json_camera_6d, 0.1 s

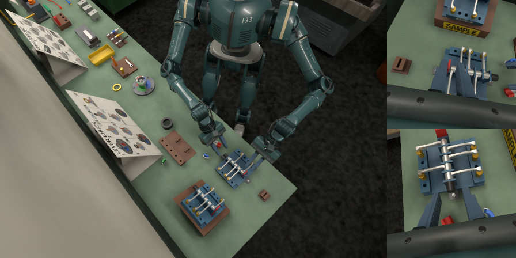R 126 90 1047, 48 75 45, -74 63 -26, 38. L 236 154 971, -53 76 39, -66 -65 37, 16. Base. Camera 1062, -7 -44 -90
{"right": {"position": [0.126, 0.090, 1.047], "rotation": [0.476, 0.210, -0.854, -0.736, 0.627, -0.256], "gripper": 0.038}, "left": {"position": [0.236, 0.154, 0.971], "rotation": [-0.536, 0.061, -0.842, -0.660, -0.652, 0.373], "gripper": 0.016}, "base": [0.000, 0.000, 0.000]}

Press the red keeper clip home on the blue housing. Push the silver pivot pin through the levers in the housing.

{"right": {"position": [0.101, 0.070, 1.045], "rotation": [0.567, 0.289, -0.771, -0.711, 0.645, -0.281], "gripper": 0.038}, "left": {"position": [0.251, 0.121, 0.938], "rotation": [-0.537, 0.062, -0.841, -0.659, -0.654, 0.373], "gripper": 0.016}, "base": [0.000, 0.000, 0.000]}
